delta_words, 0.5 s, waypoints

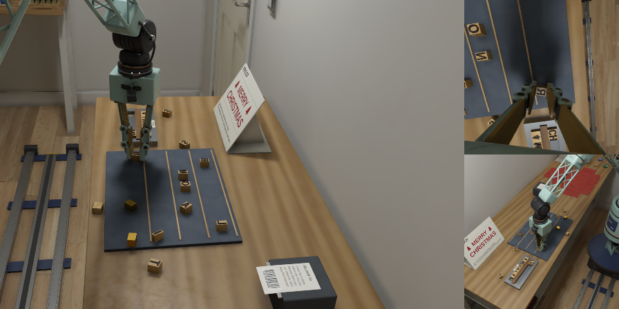R -215 773 1309, 0 100 0, -99 0 11, 25. Base. Camera 820, 4 51 86, 100 -7 0

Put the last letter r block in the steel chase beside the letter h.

R up 14 away 1 tipaway 0 close 10 B500500500
